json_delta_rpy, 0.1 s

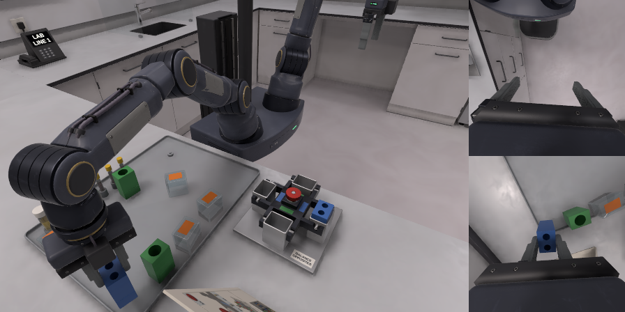R 260 -767 1034, 0 0 -100, 20 98 0, 34. L 356 124 1226, 0 0 -100, 0 100 0, 110. Base. Camera 584 -817 1471, -50 60 -62, 78 63 -2

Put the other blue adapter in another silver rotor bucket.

{"right": {"position": {"x": 0.6, "y": 1.1, "z": 7.7}, "rotation": {"roll": 0.0, "pitch": 0.0, "yaw": -1.5}, "grip": 0.25}}
